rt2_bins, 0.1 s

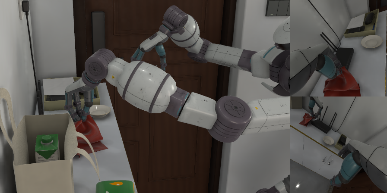R 690 -295 1113, 0 0 -100, 100 1 0, 96, tips 22 0 153, 30 116 155, 6 117 154. L 1013 44 1060, 0 0 -100, -73 68 0, 0, tips 20 -47 153, 29 -64 155, 4 -58 153. Camera 1044 1404 1679, -18 -91 -37, -98 19 1

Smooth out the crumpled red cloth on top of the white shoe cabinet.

0 135 136 129 128 128 130 91 128 131 128 128 125 128 128 125 128 119 130 142 129 128 139 255 128 128 128 128 128 128 128 128 128
